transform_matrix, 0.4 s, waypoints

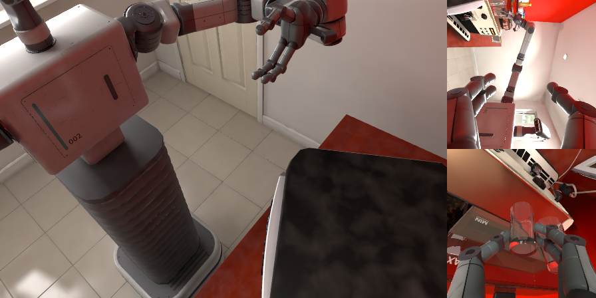R 752 -375 1351, 37 4 -93, -10 99 0, 35, tips 0 -25 145, 12 28 146, -12 26 146. L 460 221 1501, 0 -100 0, 0 0 100, 85, tips 0 52 145, 12 -50 147, -12 -51 147. Camera 763 -191 1868, -46 42 -78, 75 65 -9
right matrix: -0.925 -0.103 0.366 0.752 -0.097 0.995 0.036 -0.375 -0.368 -0.002 -0.930 1.351; gripper: 0.035; thumb: 0.000 -0.025 0.145; index: 0.012 0.028 0.146; middle: -0.012 0.026 0.146
left matrix: 1.000 0.004 -0.001 0.460 -0.001 -0.002 -1.000 0.221 -0.004 1.000 -0.002 1.501; gripper: 0.085; thumb: 0.000 0.052 0.145; index: 0.012 -0.050 0.147; middle: -0.012 -0.051 0.147

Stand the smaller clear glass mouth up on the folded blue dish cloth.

right matrix: -0.923 -0.103 0.372 0.749 -0.095 0.995 0.041 -0.374 -0.374 0.002 -0.927 1.372; gripper: 0.020; thumb: 0.000 -0.010 0.141; index: 0.012 0.016 0.144; middle: -0.012 0.014 0.143
left gripper: 0.086; index: 0.012 -0.051 0.146
